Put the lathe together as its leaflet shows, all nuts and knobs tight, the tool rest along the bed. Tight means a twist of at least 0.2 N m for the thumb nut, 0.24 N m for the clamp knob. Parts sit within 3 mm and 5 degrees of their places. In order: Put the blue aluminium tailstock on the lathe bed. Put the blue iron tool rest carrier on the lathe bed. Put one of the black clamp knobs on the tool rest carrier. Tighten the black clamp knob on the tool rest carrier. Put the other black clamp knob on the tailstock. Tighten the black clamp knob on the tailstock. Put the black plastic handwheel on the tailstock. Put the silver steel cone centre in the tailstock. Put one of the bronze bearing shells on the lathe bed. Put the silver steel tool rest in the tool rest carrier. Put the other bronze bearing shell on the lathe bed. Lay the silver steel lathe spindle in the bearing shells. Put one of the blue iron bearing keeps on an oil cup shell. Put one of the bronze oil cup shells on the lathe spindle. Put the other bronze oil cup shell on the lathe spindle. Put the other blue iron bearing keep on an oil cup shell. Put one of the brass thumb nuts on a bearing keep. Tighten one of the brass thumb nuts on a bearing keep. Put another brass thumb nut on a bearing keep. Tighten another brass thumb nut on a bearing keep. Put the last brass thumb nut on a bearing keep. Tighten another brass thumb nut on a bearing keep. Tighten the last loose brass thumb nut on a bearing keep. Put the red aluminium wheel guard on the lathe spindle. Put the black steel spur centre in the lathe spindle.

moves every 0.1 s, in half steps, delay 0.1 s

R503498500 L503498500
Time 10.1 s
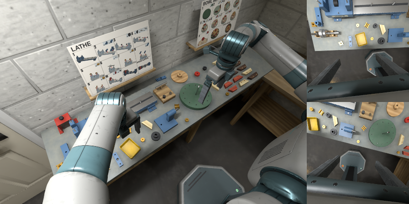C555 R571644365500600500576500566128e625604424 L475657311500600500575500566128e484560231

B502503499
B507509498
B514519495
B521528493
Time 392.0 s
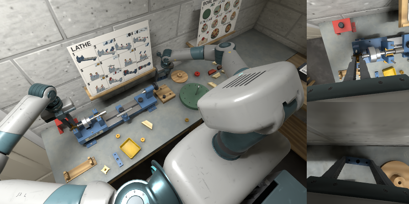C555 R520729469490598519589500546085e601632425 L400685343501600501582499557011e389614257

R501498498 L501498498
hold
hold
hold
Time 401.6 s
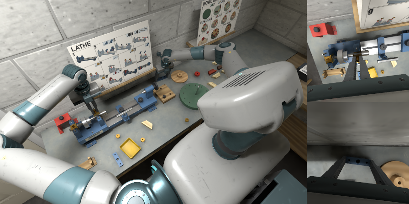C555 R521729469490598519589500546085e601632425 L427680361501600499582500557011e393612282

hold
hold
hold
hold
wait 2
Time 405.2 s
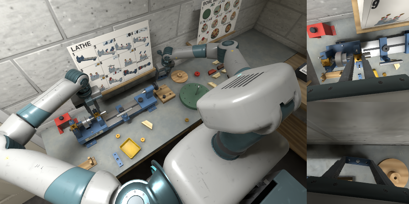C555 R522722467490598519589500546085e603630425 L427684361500600500583500556027e393615282

R536394436498516499500 L529454475
R541398427498518499500e551446496 L540472463500498500500
R540398423498518499500 L548486457500498500504
R536398421498518499500 L550496454
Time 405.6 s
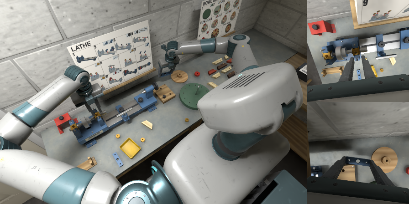C555 R527705458492598520593500538085e613621425 L431677357500600500583500556027e393611281

R532402420498520499500 L553500451
R521408418500524500500 L554504452
R507416419498528499500 L555508455498498499500
R487428417498534499500 L556516459
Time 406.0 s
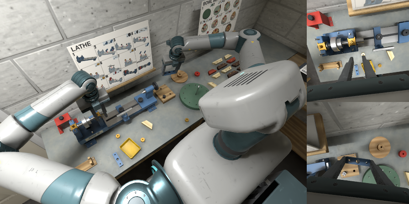C555 R532690445494598521596500526085e620614424 L440678350500600500582500557031e392611279

R468438420498540499500 L555522463500498500504
R455446417500544500500e423470513 L553528466
R448448416500546500500 L553532469e505520515
R441452415500546500500e403470512 L553536472
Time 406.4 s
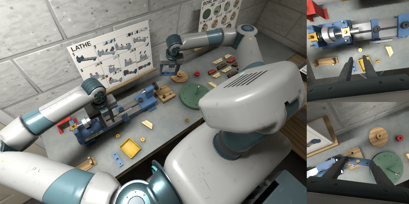C555 R527680432499598522600500504085e614609425 L449682344500600500582500558035e393613280

R433456416500544500500 L555534473498498499500
R420470418500542500500 L553538475
R409480422500540500500 L552538476
R402488427500540500500 L552538476
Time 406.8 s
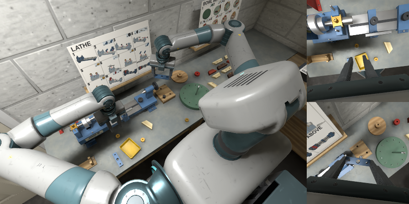C555 R516673419505598521598500479085e597604427 L458688340500600500581500558035e394617284

R398494428499538502500 L552540476501500498505
R393496432500538503500 L553538475
R390498432500536503500e363498469 L554538477
R390498432502536501500 L554538477500498500500e518532534
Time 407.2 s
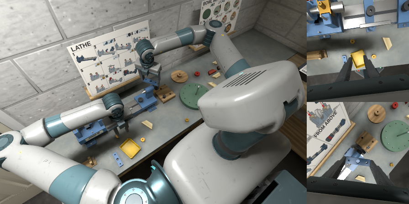C555 R498673407509598519591500458085e575604425 L466695336500600500581500558040e396622288

R391500433500536500500 L551540481
R393498432502538501500 L551542483
R395500431500538503500 L551544486
R394500433500538503500 L550548490
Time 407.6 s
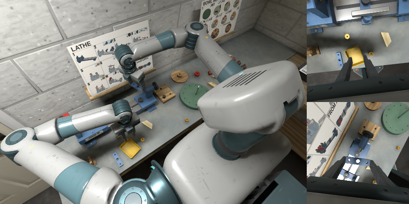C555 R480673396514598517579499439085e552603418 L474702334500600500581500559040e399628294

R396500437500536503500 L548548494
R403502441502534501500 L542548494
R415502446502530501500 L536544494
R436500455502524501500 L531534495
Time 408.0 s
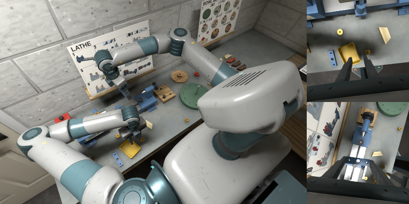C555 R463674386517598514565500424085e534604408 L481710333500600500581500559040e404636300

R456498468500516503500 L525524495
R476498482500510503500
hold
R500498497
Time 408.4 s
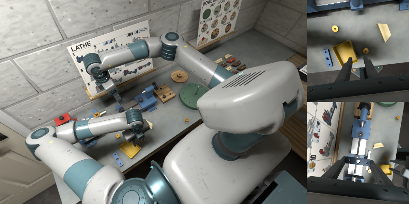C555 R455674381517598512557500418085e524605401 L485714332500600500581500559040e406641302

hold
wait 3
L504498501
R504498501
hold
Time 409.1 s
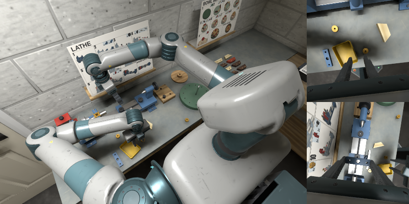C555 R455674381517598512557500418085e524605400 L485714332500600500581500559040e406641302

hold
hold
R504496498 B500501500
B500509500
B500523500
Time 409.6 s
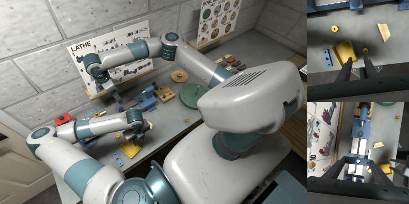C555 R455674381517598512557500418085e524605400 L485714332500600500581500559040e406641302

B500538500
B500549500
B500555500
R498498496501500498500 B500554500
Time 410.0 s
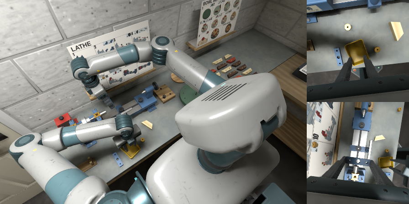C555 R442674372517598512557500418085e513605392 L471714323500600500581500559040e395641294

B500546500
B500533500
B500517500
R512496505
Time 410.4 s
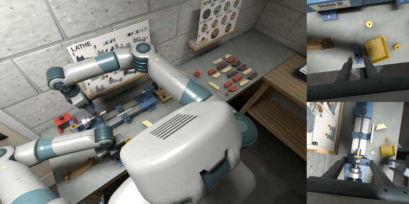C555 R426674361518598513557500418085e497605382 L456714312501600500581499559040e379641283

hold
hold
hold
hold
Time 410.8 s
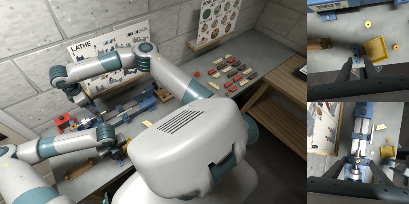C555 R428674362517598512557500418085e497605381 L458714313500600500581500559040e379641283

hold
hold
hold
hold
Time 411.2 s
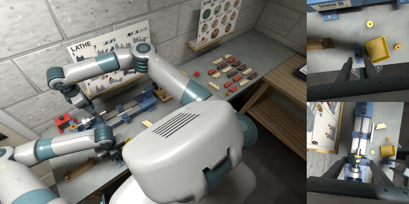C555 R427674361518598513557500418085e496605381 L456714312500600500581500559040e378641282

hold
hold
R503500497 L501506498
R504502498 L500512497500500500503
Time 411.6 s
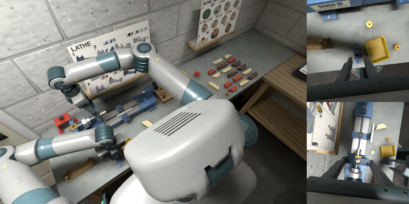C555 R427674361517598512557500418085e496605381 L457714313500600500581500559040e378641282

R504506498 L500522497
R503510500 L501530496500500500495
R501512498 L500536494
R500512497 L500538494
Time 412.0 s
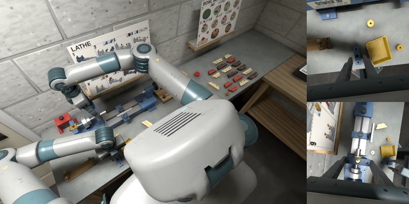C555 R427676361518598512557500418085e496606381 L456718312500600500581500559038e378643281

R500512497 L498538496
R501512498 L500538497
R504514498 L500538500
R504514498 L503538500502500501503
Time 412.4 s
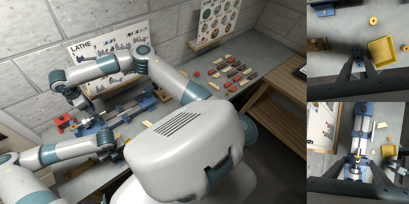C555 R426678361518598513557500418085e495607380 L456724312501600500581500559038e379647279

R504510498 L503530500
R504506498 L503520500500500500495
L503510500500500500500
hold
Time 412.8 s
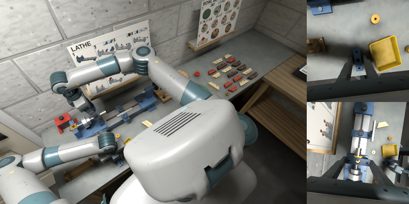C555 R427680361517598512557500418085e495609380 L456729312500600500581500559036e379651278

R503498500
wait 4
R504498498
R504502498 L501498498
R504506498 L501496498
R503510500
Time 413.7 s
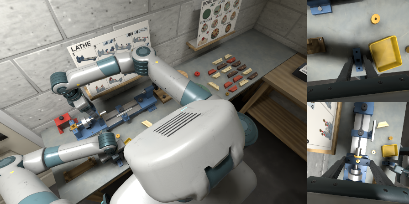C555 R427681361517598513557500418085e495609380 L456730312500600500581500559036e380651278

R503510500 L504496498
R504510498
R504508498
R503508500 L503498500
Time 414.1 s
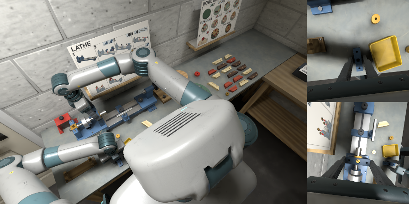C555 R427683361518598512557500418085e495610380 L456729312500600500581500559036e379651277

R503510500
R503510500
R503510500
R503508500
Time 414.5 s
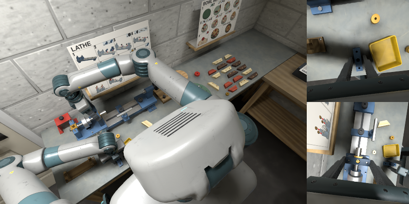C555 R427685361518598513557500418085e495612380 L456729312500600500581500559036e379651277

R503508500
R503508500
R504510498
R504510498
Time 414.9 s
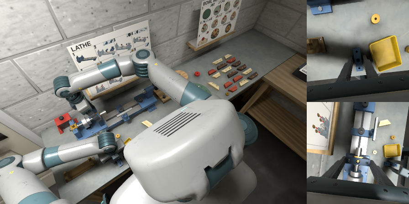C555 R427687361517598512557500418085e495613380 L456729312500600500581500559036e379651277

R504508498
hold
hold
R503498500
hold
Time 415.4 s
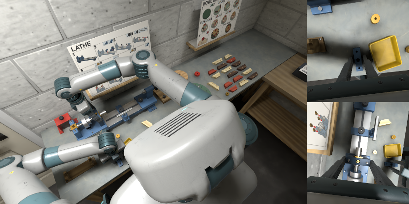C555 R427688361517598512557500418085e495613380 L456729312500600500581500559036e379651277

hold
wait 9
R503498500500500500515 L503498500500500500494
hold
L503496503
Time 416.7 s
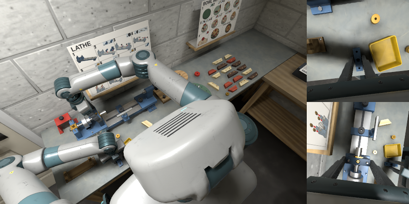C555 R427688361518598512557500418100e495613380 L456729312500600500581500559030e379651277

hold
L502498501500500500470
L503498500
hold
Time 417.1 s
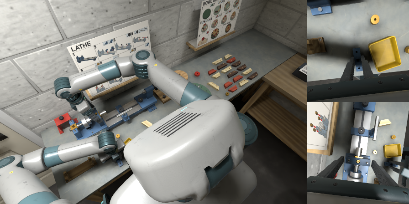C555 R427688361518598512557500418100e495613380 L456729312501600500581500559023e379651278

hold
R503480500500500500503 L504488498
R506460502500500500495 L504474498
R519432508499498502500 L503454500
R538420514496496505495 L499440502
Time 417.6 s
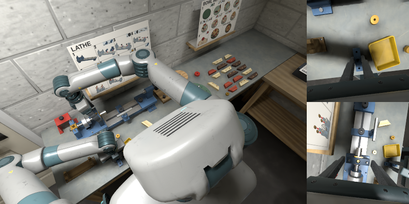C555 R427684361518598512557500418095e495612380 L456727312501600500581499559023e379650278

R566436528493492508500 L486432498
R590462540492490509494 L473434498
R606486549491488511500 L458442493
R609496551491488511494 L451450492499502502500
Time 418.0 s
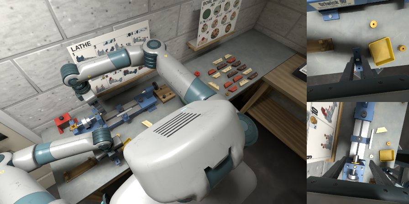C555 R437675366513599510561500421084e505606388 L453717312501600500581499559023e377644278

R612498551488488511500 L446454493
R613500550488488511494 L446456493e465448454
R616502549488488511500 L444454497502502501500
R616504546489486509495 L446452498
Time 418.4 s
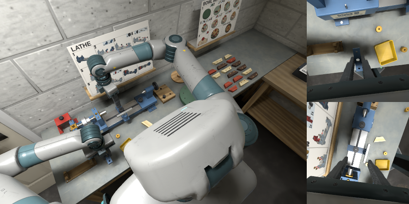C555 R455675375505600505566500425072e528608400 L444709311500600500581500558023e371636271

R615506538491482508500 L448450503500502500500
R613512528493474505496 L449448507
R613518515496466502500 L450448512
R614522505499460502496 L453446518
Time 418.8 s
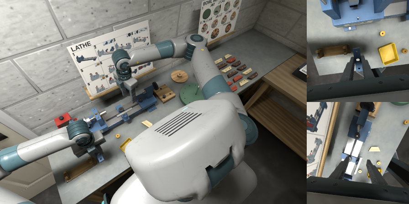C555 R473677381500600501574500433063e552611406 L435701311501600500582499558023e367628263

R613524500500458500500 L455444522
R612524496500456500496 L461442524
R610526494498456499500e602510492 L462442526
R610528492498456499495 L464442527
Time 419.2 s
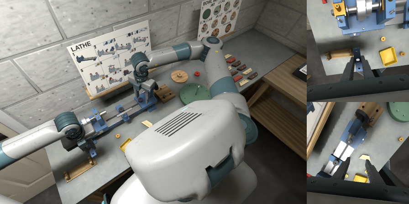C555 R492681382499600501588501453055e571614407 L427693315501600500582500558023e365621259

R610530492498456499500 L462442528
R612534493501456498500 L462442528
R610540492501458498500 L461444530
R608548490500460500496 L458446530
